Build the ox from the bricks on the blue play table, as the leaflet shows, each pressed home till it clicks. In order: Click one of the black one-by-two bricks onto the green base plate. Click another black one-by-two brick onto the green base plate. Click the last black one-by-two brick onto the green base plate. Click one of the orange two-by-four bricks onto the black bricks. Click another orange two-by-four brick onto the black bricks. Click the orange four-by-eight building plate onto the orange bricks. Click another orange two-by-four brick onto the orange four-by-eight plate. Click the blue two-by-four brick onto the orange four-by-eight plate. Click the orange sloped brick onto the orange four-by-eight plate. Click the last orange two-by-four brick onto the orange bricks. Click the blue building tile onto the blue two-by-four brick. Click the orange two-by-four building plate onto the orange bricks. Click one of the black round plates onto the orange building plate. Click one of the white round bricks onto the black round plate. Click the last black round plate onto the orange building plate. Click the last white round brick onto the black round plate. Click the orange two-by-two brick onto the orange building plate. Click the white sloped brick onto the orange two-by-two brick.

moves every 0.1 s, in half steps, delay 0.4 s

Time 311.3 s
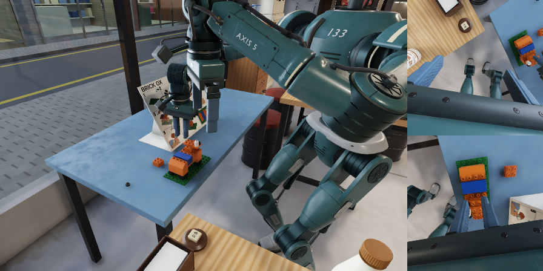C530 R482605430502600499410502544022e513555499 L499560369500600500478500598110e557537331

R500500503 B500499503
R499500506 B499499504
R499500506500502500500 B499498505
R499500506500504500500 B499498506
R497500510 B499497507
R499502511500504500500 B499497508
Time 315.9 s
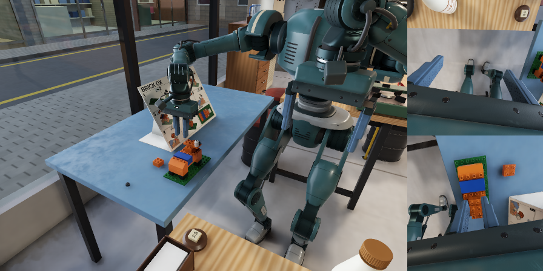C530 R482605432502600499411502545022e482553507 L552560348499600500427500569110e621537347

R494500522500508500500 B498494518
R496498518500506500500 B498494517
R496500518500506500500 B498494516
R496500518500506500500 B498495516
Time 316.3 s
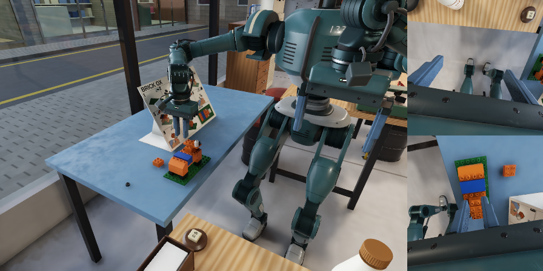C530 R482605432502600499411502545022e478552507 L558560347499600500423500564110e627537351

R498500517500506500500 B498495515
R498500514500506500500 B499496513
R498500514 B499496512
R497500512500504500500 B499496511
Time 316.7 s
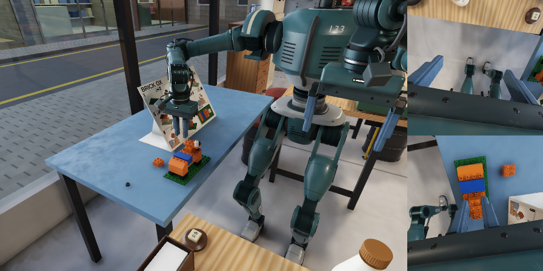C530 R482605432502600499411502545022e475551507 L563560347499600500420500560110e632537355

R499500511500504500500 B498496510
R497500510500504500500 B499497508
R499500508 B499498507
R499500506502502499500 B499498506
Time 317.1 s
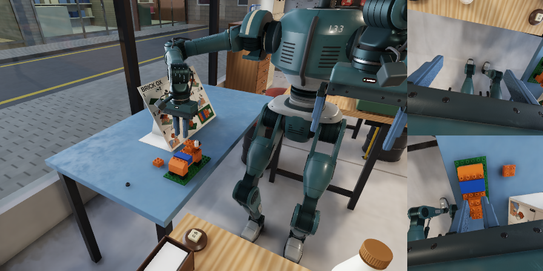C530 R482605432501600499410502544022e473550506 L567560347499600500418500557110e636537358

R499500506502502499500 B499498505
R499500506500502500500 B500499504
hold
R500500500 B500500501
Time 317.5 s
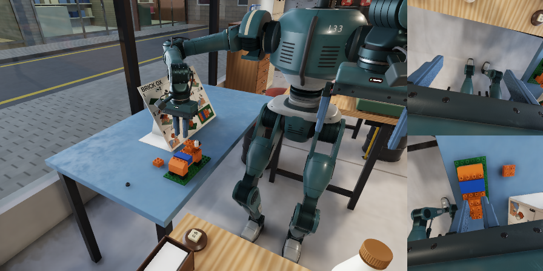C530 R482605432502600499410502544022e472549506 L569560347500600500417500555110e637537359

hold
hold
hold
R488502494500498500500
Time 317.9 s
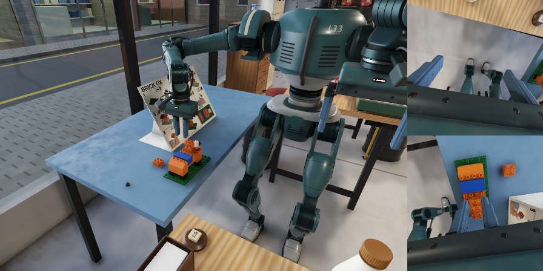C530 R482605432502600499410502544022e471549506 L570560347499600500416500554110e638537360

R473504488500496500500
R453508479500492500500
R438510470500490500500
R426512464500488500500
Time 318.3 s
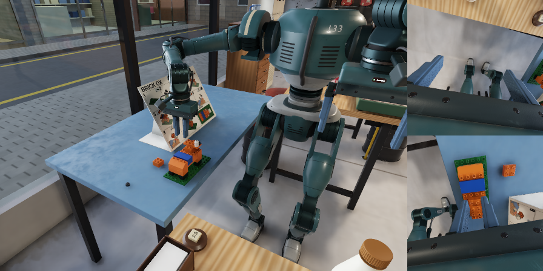C530 R482605432502600499410502544022e471549506 L570560347500600500416500554110e638537360

R419516462500486500500
R415518460500486500500
R417520458498486501500
R421528460498486501500
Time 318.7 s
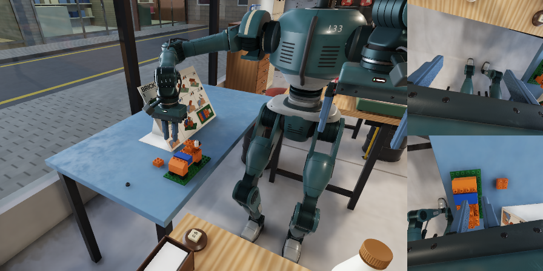C530 R469607426502600500407502538022e471551500 L570560347500600500416500554110e638537360

R423538466500486503500
R427548471501488502500
R432554475500488503500
R445556482498490501500
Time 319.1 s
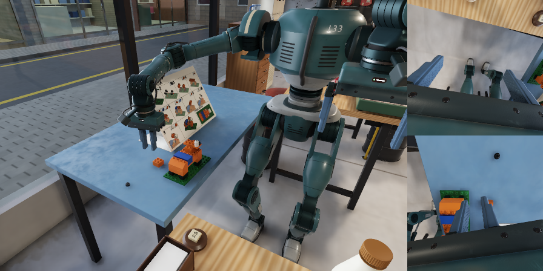C530 R451612417503600500404503528022e472553489 L570560347500600500416500554110e638537360

R460552488
R475542491500498503500
R487530493500498503500
R493516498
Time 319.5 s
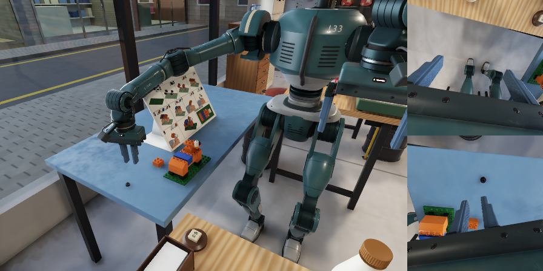C530 R438622412503600500402503520022e476557474 L570560347500600500416500554110e638537360

R497506500
hold
hold
R500502500 L500502500
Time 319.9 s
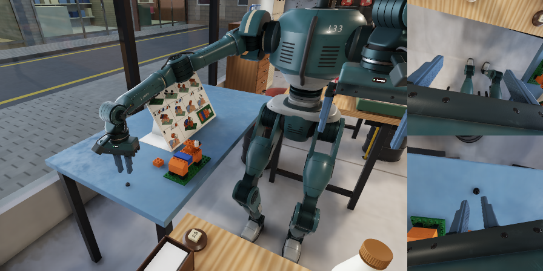C530 R434629411502600500402502518022e479558468 L570560347500600500416500554110e638537360

R500510500e500508500 L500510500e500510500
R500524500e500524500 L500524500e500524500
R500534500e500534500 L500534500e500534500
R500532500e498532501 L500532500e500532500
R500518500 L500518500
hold
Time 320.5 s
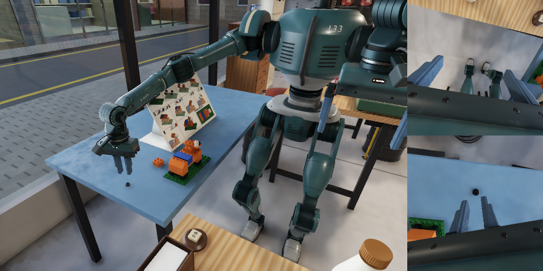C530 R434631411502600500402502519022e480561467 L570562347500600500416500554110e638540360

hold
hold
hold
R500504500500500500503
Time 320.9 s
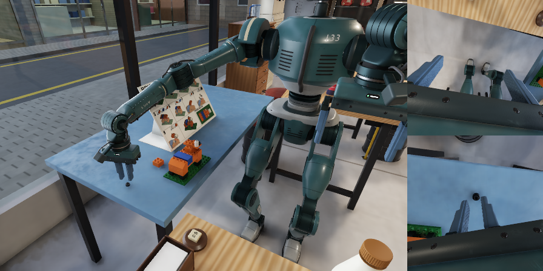C530 R434636411502600500402502519022e480565467 L570567347500600500416500554110e638544360

R500510500500500500494
R498518501
R498522501500500500492
R498522501
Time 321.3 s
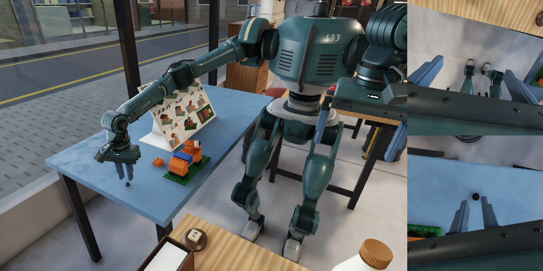C530 R434636411502600500402502519023e480565467 L570567347500600500416500554110e638544360

R500518500
R500514500
R500508500
R500504500
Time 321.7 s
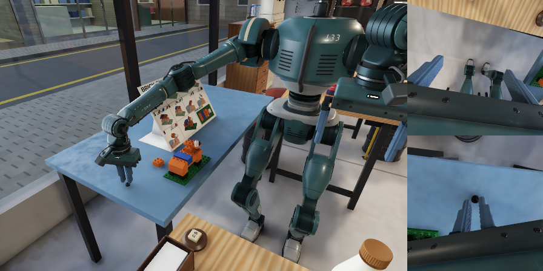C530 R434640411502600500402502519015e482567465 L570567347500600500416500554110e638544360

hold
hold
hold
R502500499500500500485
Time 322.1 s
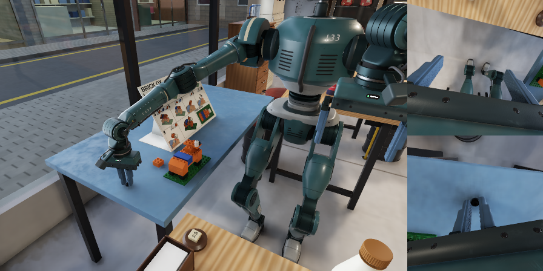C530 R434642411502600500402502519015e482567463 L570567347500600500416500554110e638544360

hold
hold
hold
hold
hold
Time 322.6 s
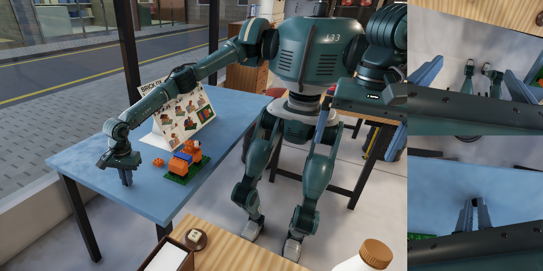C530 R434642411502600500402502519009e483568463 L570567347500600500416500554110e638544360

R501488502
R501472502
R504450505
R508434507500502500500
R521426517502506499500
R537428524500508497500
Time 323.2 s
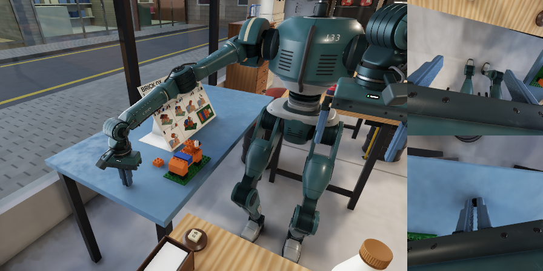C530 R434641411502600500402502519008e481567466 L570567347500600500416500554110e638544360

R549434533499510498500
R556440535499512498500
R561446539502512499500
R564450539502512499500
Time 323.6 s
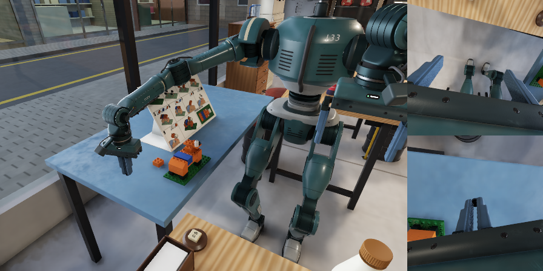C530 R436629413502600500402502520008e476562475 L570567347500600500416500554110e638544360

R564454544500514497500
R566460545500514497500
R567472547502514499500
R570484547502516499500
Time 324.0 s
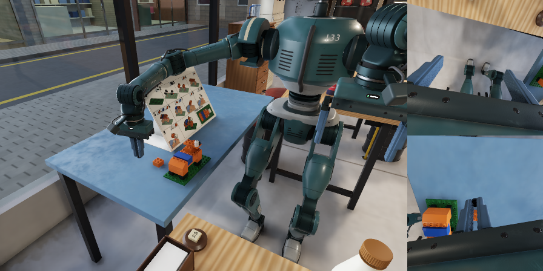C530 R449615421501600500404501529008e471557494 L570567347500600500416500554110e638544360

R572494550500516497500
R572502553500514497500
R571512551500514497500
R567520549502514499500
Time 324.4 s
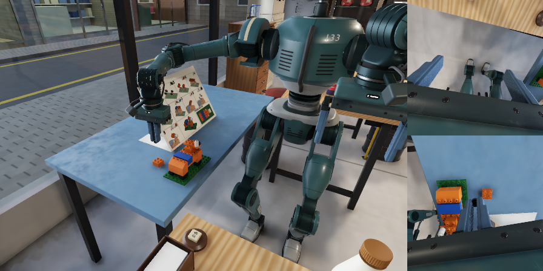C530 R461608429501600500407501537008e471554504 L570567347500600500416500554110e638544360

R555528541502510499500
R541534529499506498500
R526532517
R516524510
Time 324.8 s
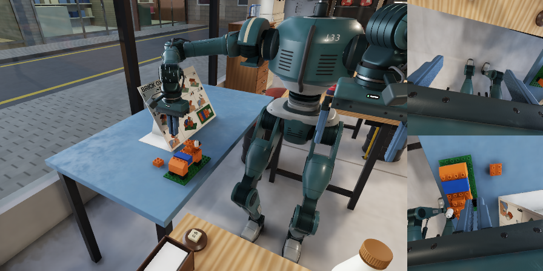C530 R476607440502600499412502547008e472551515 L570567347500600500416500554110e638544360

R508512507
hold
hold
hold
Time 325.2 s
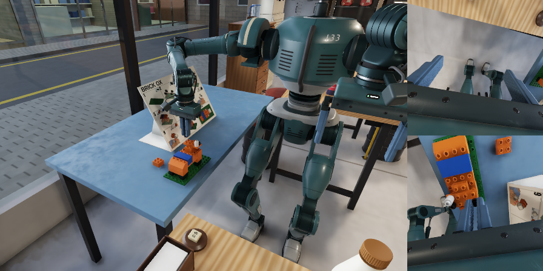C530 R485614447502600499414503552008e474551521 L570567347500600500416500554110e638544360

R500502500
R501504502
R502506503
R501506502
R501506502
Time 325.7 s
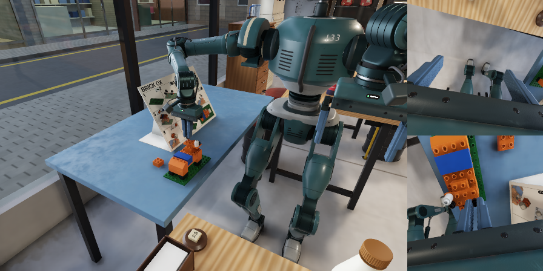C530 R486615448503600499414503552008e474551521 L570567347500600500416500554110e638544360

R500506500
R500504500
hold
hold
